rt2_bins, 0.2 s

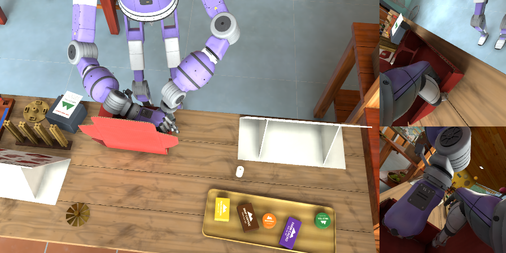R 599 46 902, 26 35 -90, 24 88 41, 61, tips 10 -6 124, 15 96 125, 6 43 74, -10 41 67. L 543 59 817, 37 28 -89, 31 86 40, 1, tips 15 -34 123, 17 -55 124, 7 -45 63, -11 -43 56. Base. Camera 1271 105 2142, -48 2 -88, 8 100 -2

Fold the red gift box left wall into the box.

0 114 97 136 128 129 125 67 129 126 127 128 133 127 128 128 128 128 128 128 128 128 128 128 128 128 255 127 139 135 126 117 137 128 128 127 128 127 126 128 128 128
